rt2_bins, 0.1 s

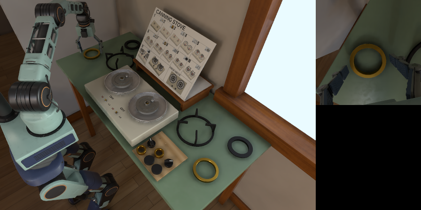R 464 506 30, 0 0 -100, 76 -65 0, 118. Base. Camera 28 -707 895, 42 51 -75, 78 -62 1

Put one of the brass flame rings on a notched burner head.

0 128 128 125 128 128 129 37 128 128 128
